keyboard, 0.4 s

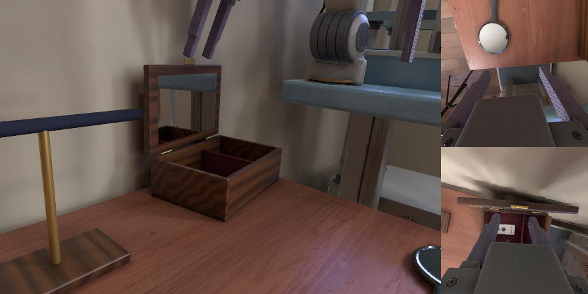R -37 1 594, -30 94 18, 53 0 85, 46. L 276 -13 404, 0 100 0, -74 0 67, 80. Camera 249, 2 28 96, 100 -6 0

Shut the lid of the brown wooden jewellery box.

R> a2 f2 w2
